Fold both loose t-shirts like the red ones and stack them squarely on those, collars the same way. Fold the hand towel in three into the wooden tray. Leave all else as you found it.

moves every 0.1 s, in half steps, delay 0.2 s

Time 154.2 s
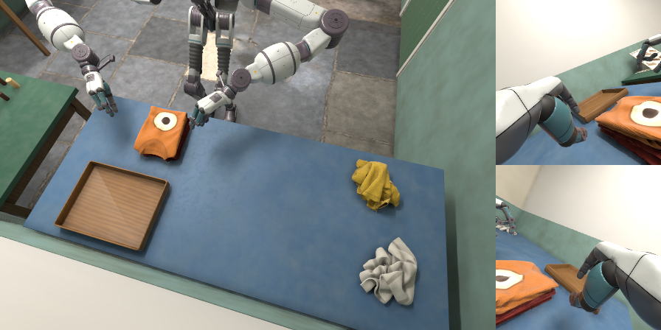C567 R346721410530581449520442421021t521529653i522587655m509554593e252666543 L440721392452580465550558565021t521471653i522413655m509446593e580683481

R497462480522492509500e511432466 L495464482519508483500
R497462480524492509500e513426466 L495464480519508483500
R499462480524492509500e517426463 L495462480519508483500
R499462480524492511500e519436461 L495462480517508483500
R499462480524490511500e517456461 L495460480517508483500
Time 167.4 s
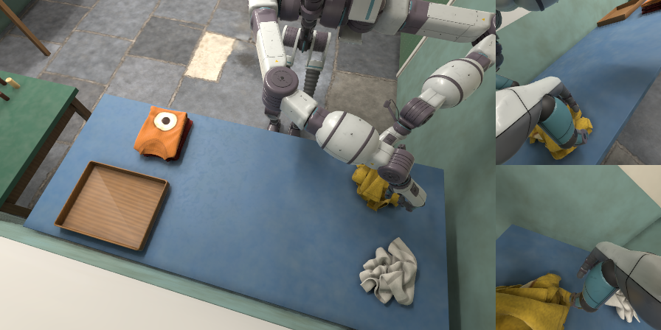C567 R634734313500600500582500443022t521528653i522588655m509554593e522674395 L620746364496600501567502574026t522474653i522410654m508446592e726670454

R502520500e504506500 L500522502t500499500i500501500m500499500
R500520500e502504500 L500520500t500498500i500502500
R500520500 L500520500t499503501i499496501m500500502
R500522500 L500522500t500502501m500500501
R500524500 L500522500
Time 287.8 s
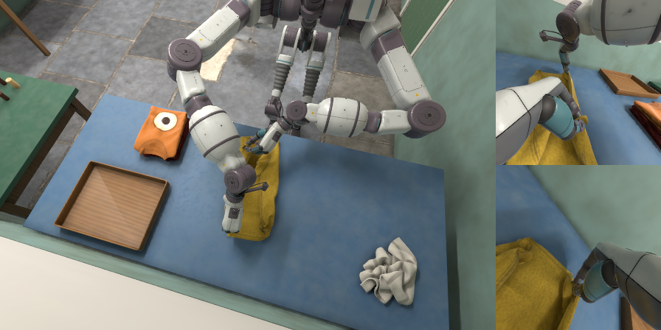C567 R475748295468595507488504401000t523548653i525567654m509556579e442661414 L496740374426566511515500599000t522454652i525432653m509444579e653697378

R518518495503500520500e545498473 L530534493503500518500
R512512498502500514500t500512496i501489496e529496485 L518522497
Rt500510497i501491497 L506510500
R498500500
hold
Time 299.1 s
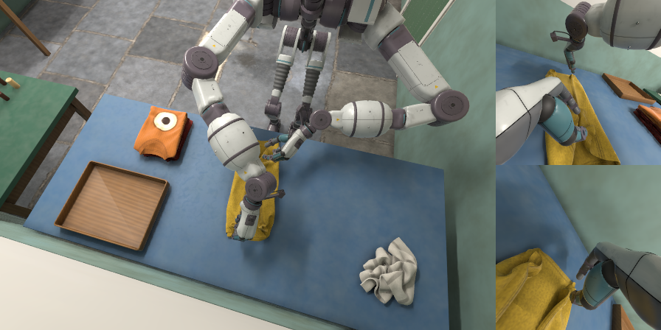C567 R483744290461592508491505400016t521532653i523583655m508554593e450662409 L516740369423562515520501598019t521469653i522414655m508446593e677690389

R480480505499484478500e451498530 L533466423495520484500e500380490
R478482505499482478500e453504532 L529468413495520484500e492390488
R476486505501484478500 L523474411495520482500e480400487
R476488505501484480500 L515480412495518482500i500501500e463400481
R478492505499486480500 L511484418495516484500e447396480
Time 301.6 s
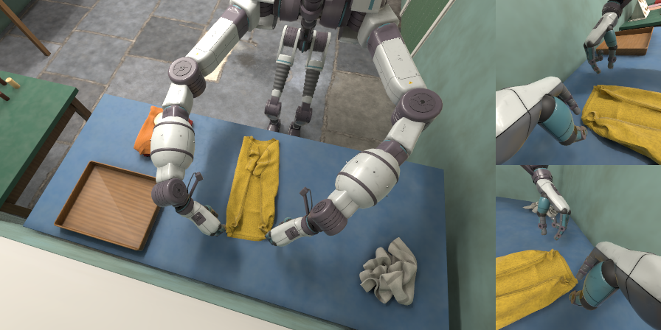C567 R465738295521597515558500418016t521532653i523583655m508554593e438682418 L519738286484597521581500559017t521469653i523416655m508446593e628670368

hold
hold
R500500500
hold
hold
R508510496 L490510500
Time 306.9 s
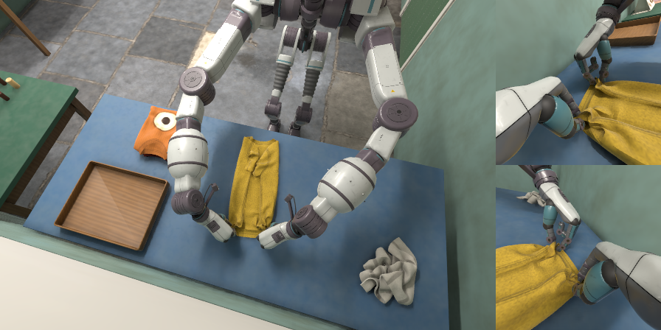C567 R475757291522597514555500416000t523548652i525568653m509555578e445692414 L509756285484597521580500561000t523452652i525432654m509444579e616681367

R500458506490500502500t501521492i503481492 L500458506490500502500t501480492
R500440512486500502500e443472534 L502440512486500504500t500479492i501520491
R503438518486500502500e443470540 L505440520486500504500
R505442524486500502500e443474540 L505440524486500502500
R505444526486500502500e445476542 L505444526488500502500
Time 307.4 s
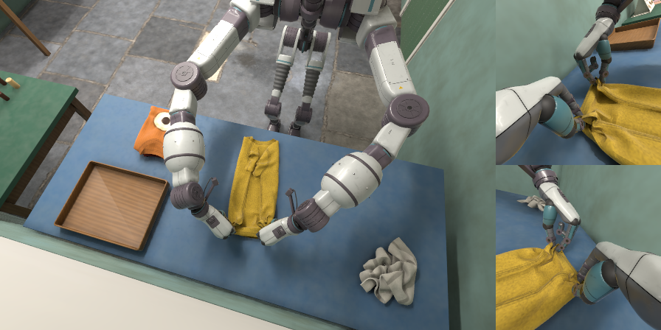C567 R475747293520598506555494417000t523547652i525568654m509555578e435687421 L509747287483598512579507560000t522452652i525432654m509444579e625673368

R503448532486500500500e444480544 L505448530488500504500
R505448536488500500500e446476550 L505450536488500504500
R505448542488500502500i504480492 L507450540488502502500
R508450546486498502500 L506452546488502502500e538434515
R506454548486498502500 L508456548488500502500
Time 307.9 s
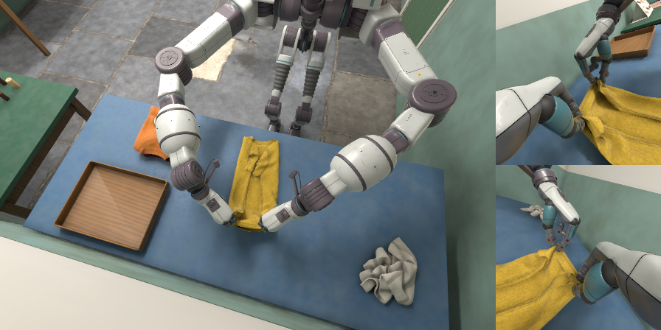C567 R476734301518598494555485418000t523547652i525568654m509555578e421680432 L511733295481598500579515559000t522452652i525432654m509444579e635658370

R508458552488500500500 L508456554488500504500
R508462556488500500500i501480491 L510462556488500502500
R510466558488500502500 L510466558488502502500
R510470560488500502500e460480559 L510470562488502502500e539470519
R510474562488498502500e462480559 L510474564488500502500e545488518
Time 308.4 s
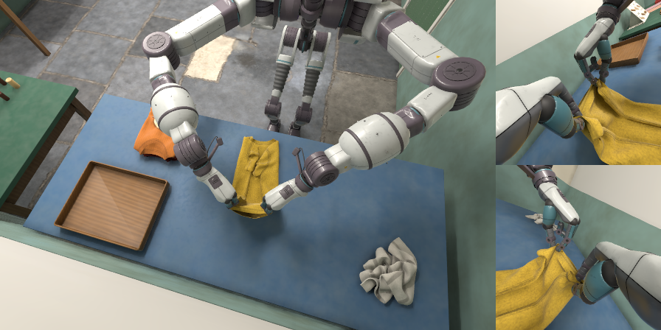C567 R478723314516597482555476420000t523547652i526567654m509555578e409676447 L513722308479597488579524557000t522452652i525432654m509444579e645643375

R510476566488498502500 L510478566488500502500e548506516
R510480566488500502500 L510484568488500502500e548518514
R510486566488500502500 L510488568488500502500
R510490568488498502500 L510488568488500504500
R510498570488498502500 L510496568488502504500
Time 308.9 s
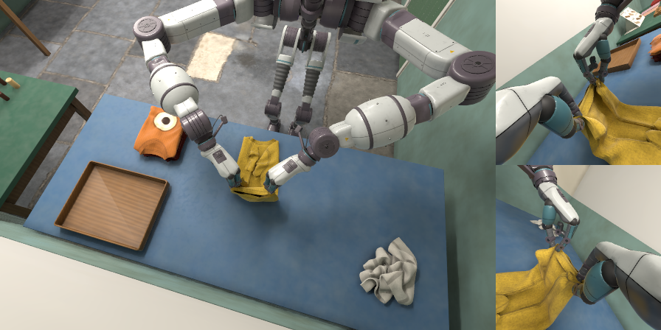C567 R481717330514595471556468423000t523548652i526568654m509555578e400672463 L516717324477595477578532554000t522452652i525432654m509444579e657645379

R510498568488500502500 L510500568488502502500e536528511
R512504568488500502500e478506561 L510506568488500502500e528528509
R512508566488500502500e480508561 L510510568488500502500e524532507
R510510564486498502500e482506561 L510510564486500502500e522538509
R510522564488498502500 L512522564488500502500
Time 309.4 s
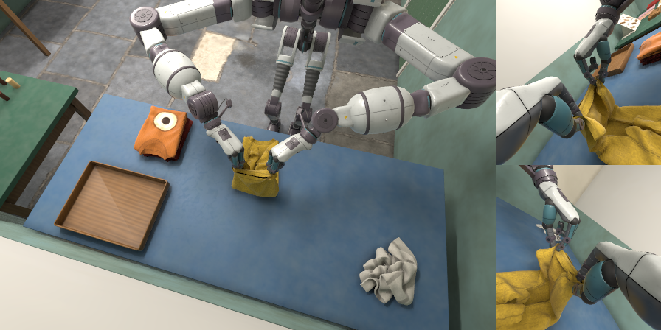C567 R483717347512591460556460428000t523548652i526567654m509555578e394674479 L518716341475591466577540549000t522451652i525432654m509444579e665654381

R508524562488500502500 L510524562488500502500e518542505
R510526558488500502500 L508526560488500502500e512540502
R510532556488500502500 L508530558486500502500e506538500
R508540554488500502500 L508540554486500502500
R506538550486500502500 L506538548486500502500
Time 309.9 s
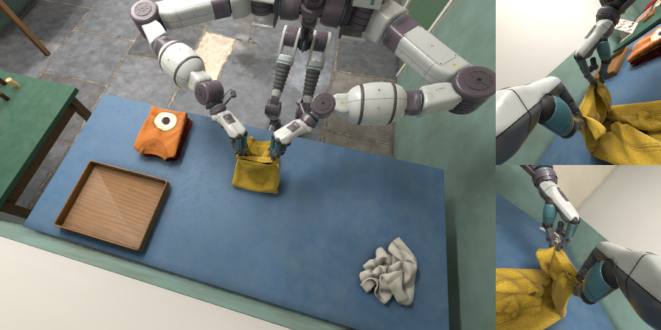C567 R486723362511586450557454433000t523548652i526567654m509555578e391680493 L521723357474586456577546545000t522451652i525432654m509444579e669665382

R506542546486498502500 L506544546488500502500
R507544542488498502500 L507548542488500502500e498552500
R507548536488500502500 L507548538486500502500e496550500
R505550532486500502500 L505550532486500502500e496556502
R503550528488500502500 L503548528488500502500e496552502
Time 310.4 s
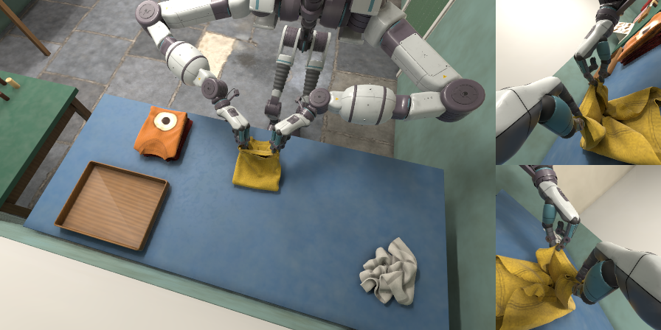C567 R488733373509580440558447439000t523548652i526567654m509555578e390689505 L523733367472580446576553539000t522451652i525432654m509444579e669678382

R501530516492500502500 L501532516
R502512506
hold
hold
hold
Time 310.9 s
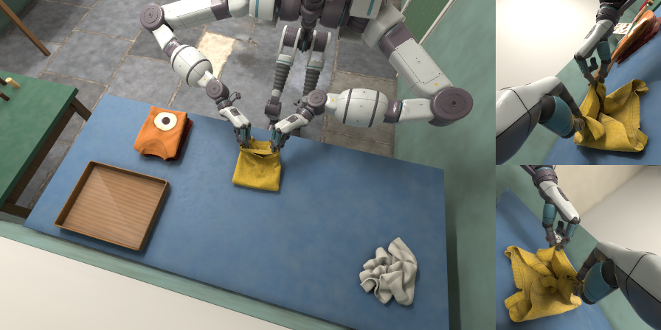C567 R488739377509576435559444442000t523548652i526567654m509555578e391694510 L523739371472576442575555536000t522451652i525432654m509444579e668685382

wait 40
R502506508498500500500 L502506508496500502500
R501512516496500500500 L503512516494500502500
R503518522494500502500 L503518522494500502500i504521491
R501518522492500502500 L503518522492500502500
R501520524492500502500 L503520524492500502500
R501522524492500502500 L503520524492500500500
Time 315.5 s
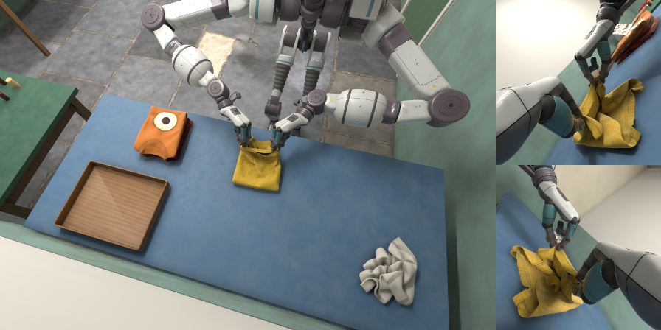C567 R488742380508574433559443444000t523548652i526567654m509555578e392697514 L524742374471574439575557534000t523451652i526432654m509444579e668690383

R503522522492500502500 L503522524494502500500e494520502
R503524520 L503524520494500502500
R503524518 L503526516496500502500
R504524514498500500500 L504526514
R504524512 L504522512
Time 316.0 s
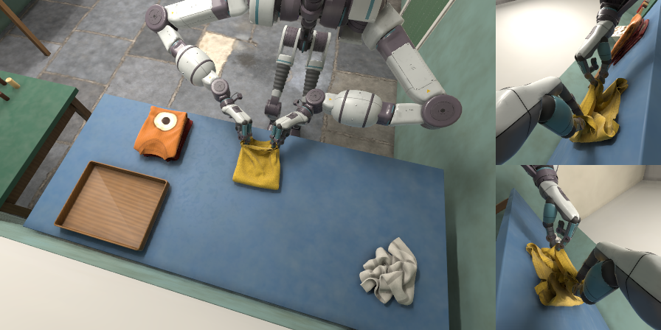C567 R489747385508570429560440447000t522548652i526567654m509555578e393702521 L524747379470570435574560530000t523451652i528432654m509444579e667697384

R502522510 L502520510
L502512506
R500504502
hold
hold
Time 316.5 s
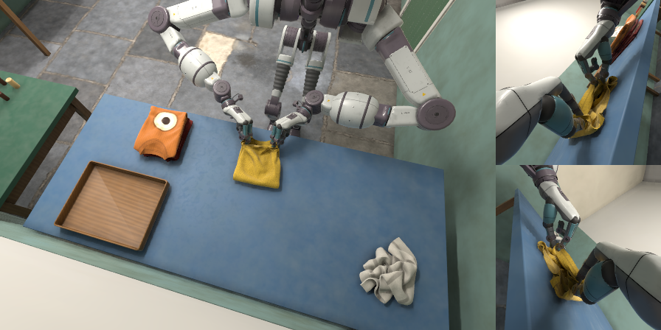C567 R489752387508569428560439448000t522548652i526567654m509555578e394705523 L525752382470570435574560530000t523451652i528432654m509444579e667701385

R502502502492500502500e506514510 L500502502490500502500e494506498
R502504504482500503500e513534524 L500502504482500503500
R502506506476500503500 L500504508476500503500
R500504506476500503500 L500502506476500503500
R500502504t501515495i502486494m500500502 L500502504484500501500t500486495i500515494m500501503
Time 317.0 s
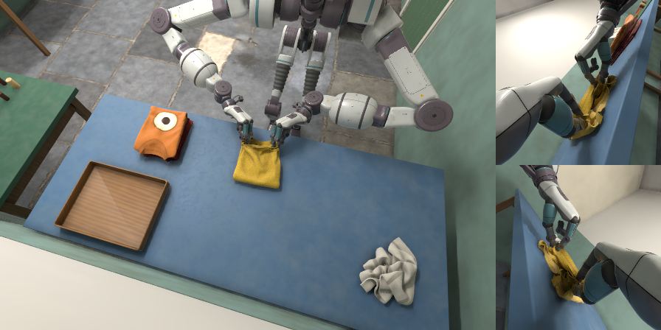C567 R490752388507562422561436454000t522548652i526567654m509555578e396710527 L525752382469562428573564524000t523451652i528432654m509444579e666703386

R498498502494500502500t500504499i500497499m500498509 Lt499497499i498504499m500502509
Rt499494501i498507501m500500509 L502498498t498507501i497494501m500501509
R500498500t499495501m500500511 L502498498t499506501i497495501m500500508
R500496500t499490501i498510501 L502496500t499510501i497491501m500500507
R498496500t500496501i500504501m500499504 L500496500t500503500i499497500m500500505
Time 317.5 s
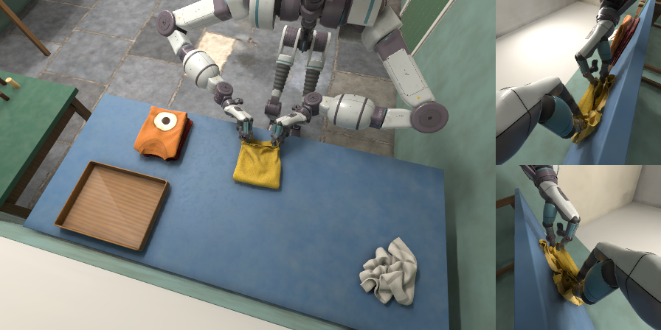C567 R489751388506557418562433458000t522544652i524572655m509555588e399715531 L525751382469557424573566519000t522455653i525428655m509446588e666705386

R498496500t500495500i499504500m500500502 L500496500t500504500i499496500
R498496500t500499500i500501500 L502496500t500501500i500500499
R488494504502500500500t500496500i499504500 L514494498502500500500t500504500i500496500
R478492505506500498500t500499500i500501500 L526492497506500500500t500502500i500499500e530478509
R472492507508500498500t500496500i499504500 L532490495508500500500t500504500i499495500e536470511
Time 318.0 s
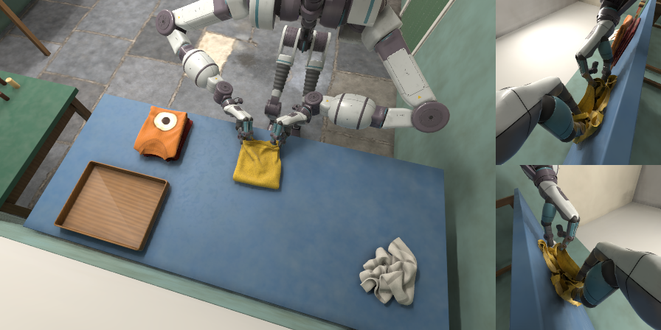C567 R488750388506557418562433458008t521538653i523578655m509555593e398713531 L526750382469557424573566519006t521461653i524424654m509446593e667705387

R472490507506500498500t500499500i500501500 L532490495508500498500t500502500i499498500
R470492507506502500500t500496500i499504500 L530492495508500498500t500505500i499495500
R472492507508500498500t500499500i500501500 L530492495508500498500t500502500i500498500
R472492505508500498500t501497500i500503500 L532492495506500498500t500503500i499497500
R474492505508500498500 L530492495506500498500i500498500
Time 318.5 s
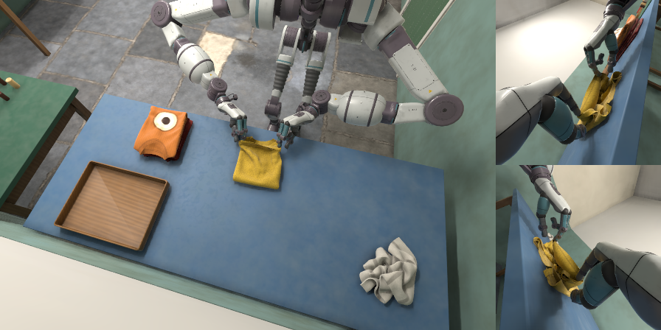C567 R481748390507562422561435454014t521534653i523582655m509555593e395703534 L534748381469562428573564524014t521466653i523418655m509446593e677698391

R482494503 L520496499
Rt500499500
L500500500
Le496494496
hold
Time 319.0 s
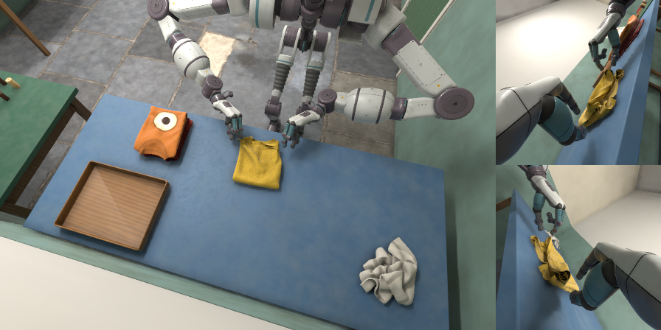C567 R478747391507565424560437452016t522532653i523584655m509555593e394698535 L539747381469565430574562525016t521467653i523416655m509446593e682696394

hold
hold
R490488490502506496500t500499500 L505486482506494504500t501501500i500499500
R479476477504512492500i500501499 L509472464510490508500t500502500
R473466469504516488500 L514462452512486510500t500502500e516472505
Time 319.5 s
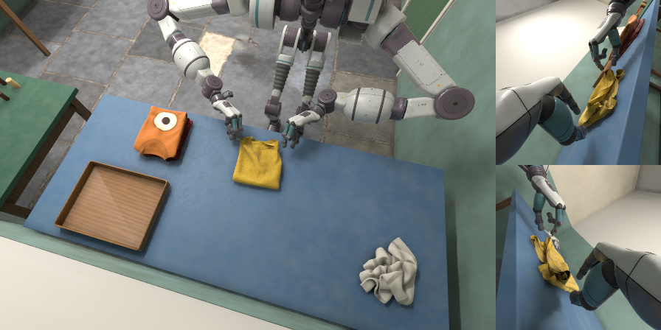C567 R477747391507565424559436450017t522532653i523584655m509555593e394698534 L539747380470565430573563527016t521467653i523416655m509446593e682695394

R473466467504518486500t500499500 L514462450514486510500i499499500e510468502
R477468463506518486500t500499500i500502500 L506464452516486509500
R483472461510516486500 L497472458518488507500
R489476462516512487500t500499500 L493478460522492505500i500499500
R493476462520510489500i499500500 L491480460524494505500
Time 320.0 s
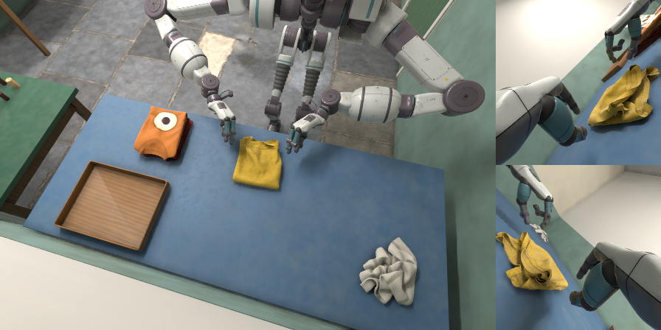C567 R471739382504569428544434439019t521531653i523585654m509555593e392695529 L541738368472572436564564543018t521469653i523415655m509446593e684688394

R497478462522508489500e495500458 L491480462524494505500e492466492
R499480462524506487500e499508456 L489480466526494505500e490462488
R499482462525506485500e500504452 L487482466528494505500
R501482460527506485500 L487484466528492503500
R503486460526506487500 L487490466528492503500
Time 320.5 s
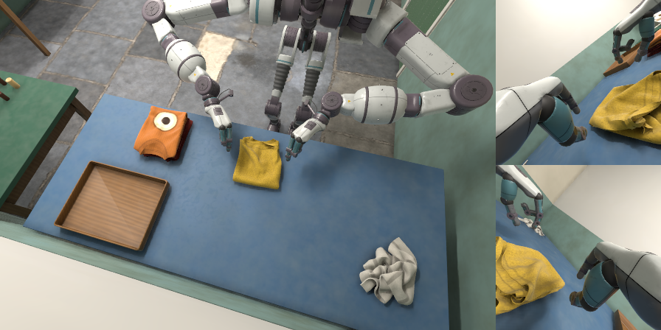C567 R470734373508581442532443424019t521531653i522586654m509555593e391695518 L538734359471583452558555560019t521469653i523414655m509446593e683679391

R505490462526506487500 L487492468528494505500
R503494464526508487500 L487494468528494503500
R503496466526508489500 L489496470528492501500t500501500
R503498466526508491500 L487498472528492499500e477468483
R505502468526508491500 L487502474528492499500e475468483
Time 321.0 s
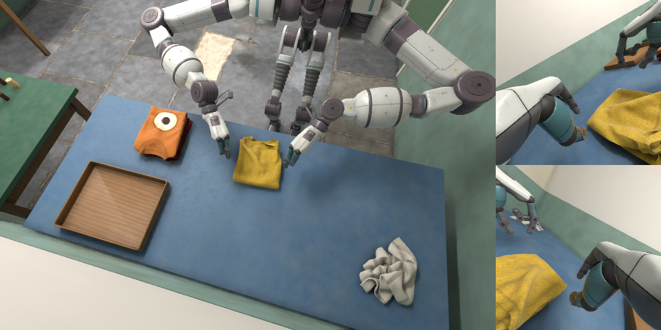C567 R471732364515591462521459411019t521531653i522586654m509555593e392695503 L535732352472592472553539575019t521469653i523414655m509446593e679673388

R505502470526506491500 L487502474526492499500e473472483
R505504472526506491500t500499500i500501500 L487504476526492499500i500499500e471476483
R505502472526506491500 L487504476524492499500
R507504472524506493500 L487502478524492499500
R507504474522506493500 L489504480522492499500
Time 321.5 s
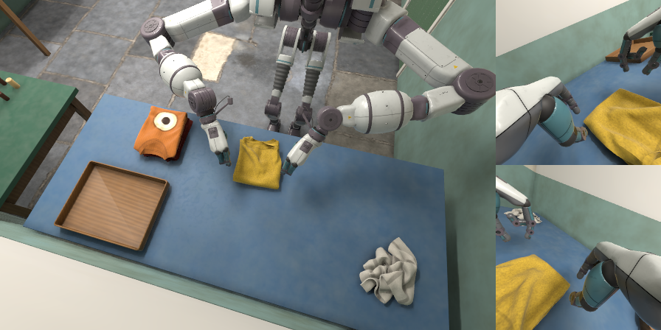C567 R473733357522596483514480403020t521530653i523586654m509555593e394697488 L531733347474596493548520586020t521470653i523414655m509446593e672666384

R507506476522506493500t500499500 L489504480522494499500t500501500
R505504478520506495500 L489506480520494499500
R503504478518506495500 L491504482518494499500
R502502486512504496500 L494502488512496498500
hold
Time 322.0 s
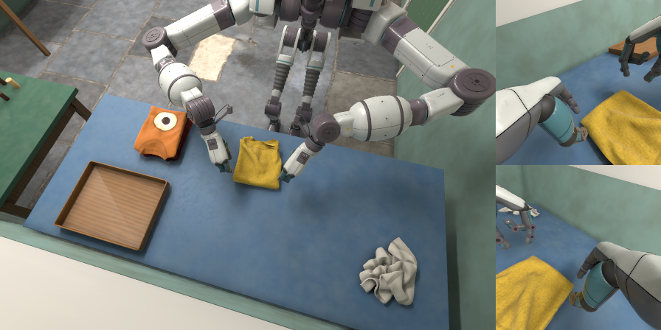C567 R474735352527596500508498400021t521529653i523586654m509555593e398699476 L529734342475596510543502590021t521471653i523414655m509446593e667664381

hold
hold
hold
hold
R506510492 L492510496
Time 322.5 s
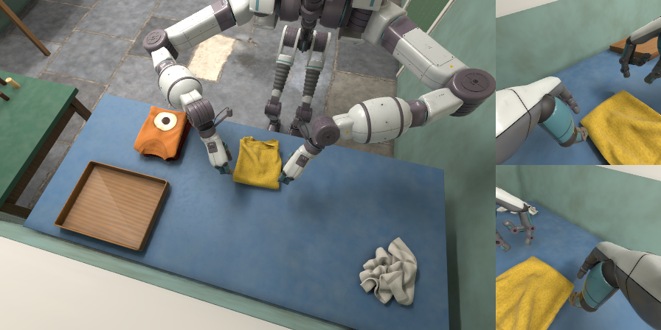C567 R474734352528596502507500400021t521529653i523586654m509555593e399699475 L528734342475596511542500591021t521471653i523414655m509446593e666663380

R513518484502502502500 L484518489502500498500
R519524479504502502500e515506468 L477524483504498496500e467500483
R521524475506502502500e515504464 L473524479504498496500
R523526475506502502500 L473526481504498496500
R523530477506504502500 L476528485504498496500
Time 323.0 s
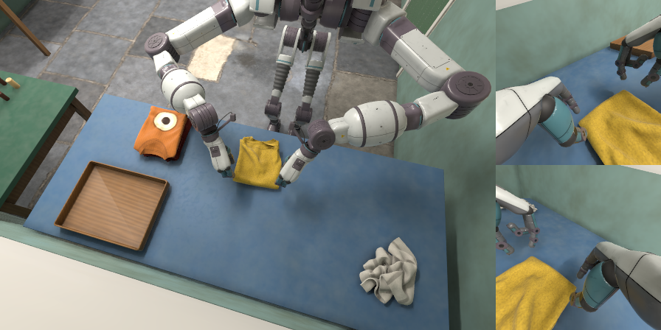C567 R478738348527596504506503400021t521529653i523586654m509555593e401700470 L524738339477596513541497591021t521471653i523414655m509446593e660664378

R519528481504504502500 L480528487
R514532488504502502500 L484532491502500498500
R508536494 L492536496502500498500e484512493
R504538498 L496536500e488512496
R504538500 L498536502e494516498
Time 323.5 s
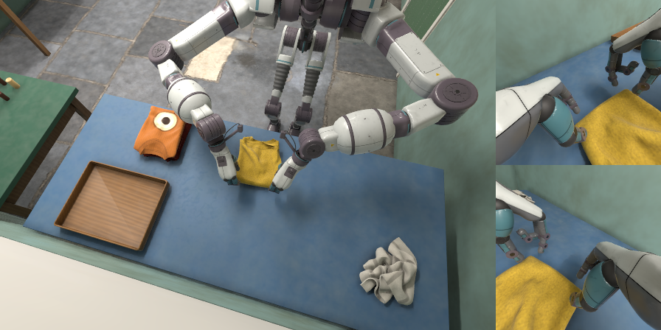C567 R482746344525596508504507400021t521529653i523586654m509555593e405704463 L520746336479596517541493591021t521471653i523414655m509446593e653667374

R502538500 L498538502e494520498
R502536500 L498536500
R502532500 L498530500
R502520500 L500518500
hold
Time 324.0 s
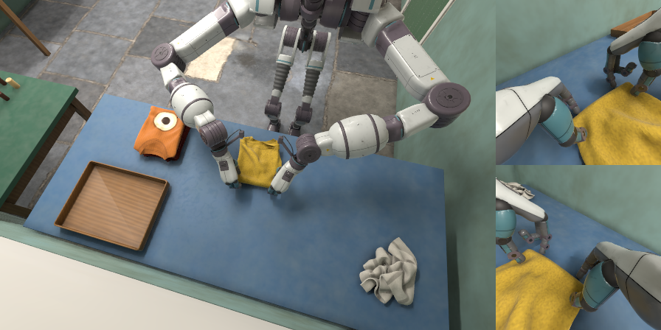C567 R483756344526596508504507400021t521529653i523586654m509555593e406707464 L519755336479596516540493591021t521471653i523414655m509446593e651672374

hold
hold
L500504502
R500504504t500501500 Lt500499501i500502500
L502504504t500499500
R500504506t501506499i501495499m500500498 L502504506t501494499i501507499m500500498
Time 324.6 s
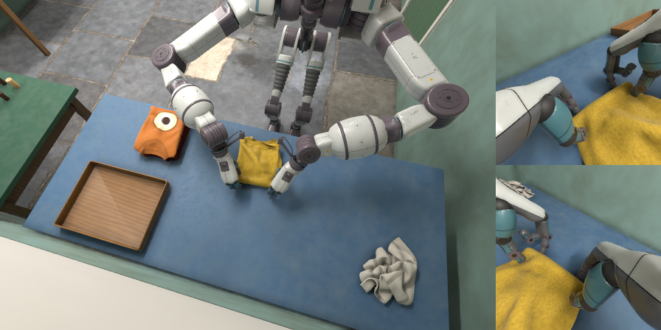C567 R483756344526596508504507400021t521529653i523586654m509555593e406708464 L519756337479596516540493591020t521470653i523414655m509446593e651672374

R500504504t500501500i500499500m500500501 L502504506t500498500i500502500m499500500
R500504506t500503501i500497501m500500501 L502504504t500497500i500504500
L502504504t500489498i501511497m500500498
R500504504t500502501i500497501 L502504504t501480495i503521494m501500496
R500504506t500503500i501494500 L502504504t502477494i504522493
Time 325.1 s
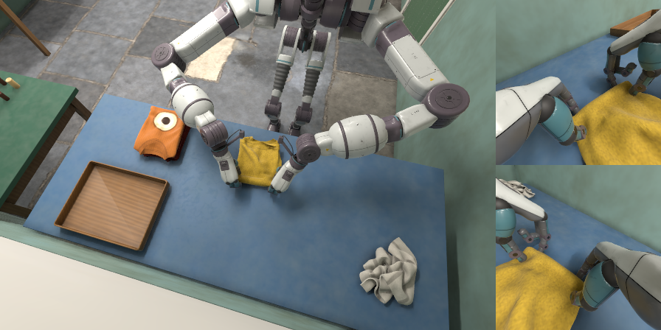C567 R482756345525596508504507400015t521534653i523584655m509554593e406708465 L520756338479596516540493591013t522466653i523418655m508446592e652672374

R500504506t500504500i501493500 L502504504m500500496
R500504506t500504500 L502502504t501484495i502513496m500500496
Ri500494499 L502502504i502514495m500500496
R500504504t500504500 L502504504t501484495i502515495m500500496
R500506506t500504500i501495500 L504504504t502483494i503516494m500500496
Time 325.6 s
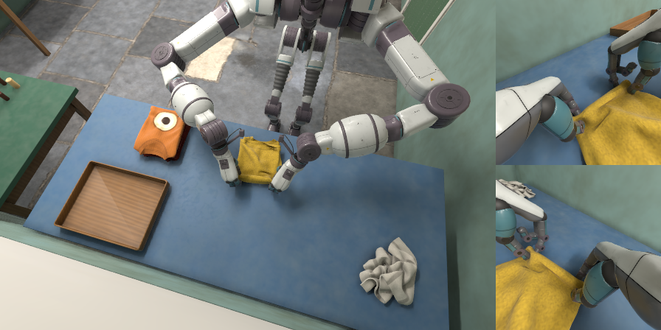C567 R482756346525596508504507400007t522539653i524577655m509555593e405707466 L520756339479596516540493591000t522455651i525430652m509446586e653672374

R500506506t500504500i501495500 L504502504t502482494m500500496
R500504506t500505500 L502502504i503517494m500500496
Rt500507498i501492497m500500499 Lm500499497
R498506502t501515495i502483494m500499496 Lt501482494i502518494
Rt502518494i503481493 Lt501481493i502518493
